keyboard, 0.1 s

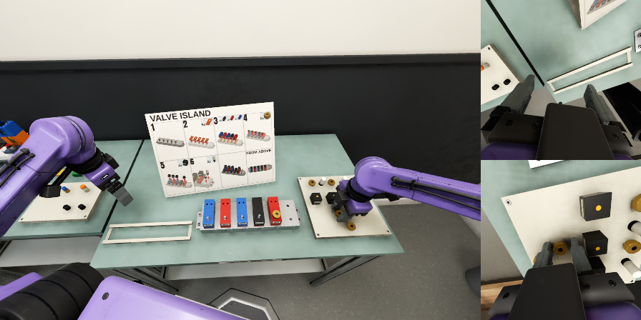R 326 569 271, 0 100 0, -4 0 100, 36. L -359 457 282, 0 100 0, 84 0 -54, 92. Base. Head 14 49. Camera 605, 0 75 66, 100 0 0

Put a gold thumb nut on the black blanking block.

-
